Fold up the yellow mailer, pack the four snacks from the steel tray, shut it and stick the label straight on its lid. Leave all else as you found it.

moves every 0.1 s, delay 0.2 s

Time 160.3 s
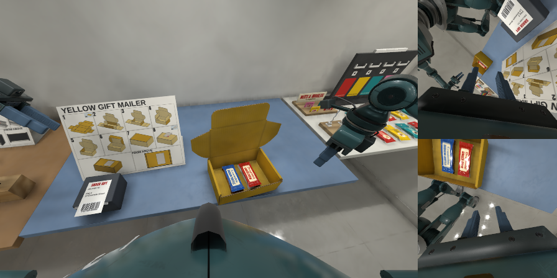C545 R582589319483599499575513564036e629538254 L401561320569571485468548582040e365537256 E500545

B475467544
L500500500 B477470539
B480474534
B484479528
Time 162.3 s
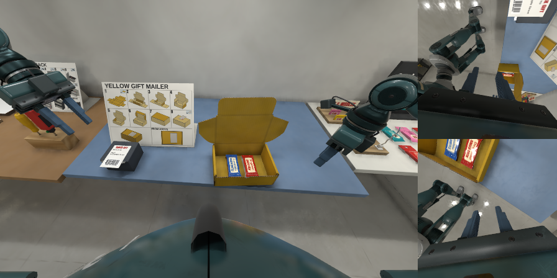C545 R581589319482598499574514565036e631538255 L418563325546586476542502591038e370537265 E500545

R496494503505488507500 L524504507522535502500e507498513
R498495508505488507500 L525505508522536502500e508499514
R498496513505488507500 L526505509521537502503
R499497520504489507500 L527505511520537502500
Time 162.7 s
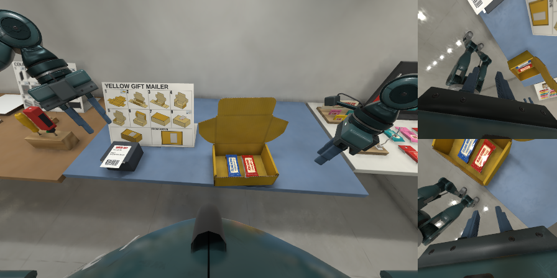C545 R579586320473596503561515578036e632537252 L429564327532594485582481554038e374536272 E500545

R500498527504489507500 L530506513519537501495
R501499531505488507500 L533507517518538500500
R501499534505488507500 L536509520517539500500
R501498535505489507500 L541512525514539499500e525502529
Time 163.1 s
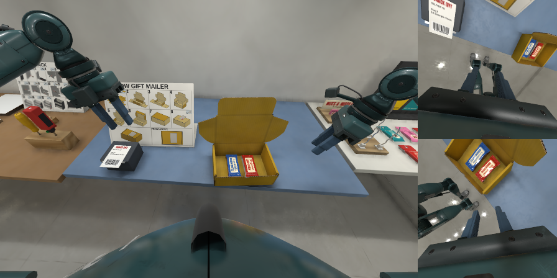C545 R579585329462593503545516588036e631538256 L441567331524597498597476496036e378537279 E500545

R501499535505489507500 L545514529512540499500e533504533
R502500535505489507500 L547514532511540499500e538505534
R502499536505488507500e485502528 L549515532510541499500
R502498535505488506500 L549514533510541499500
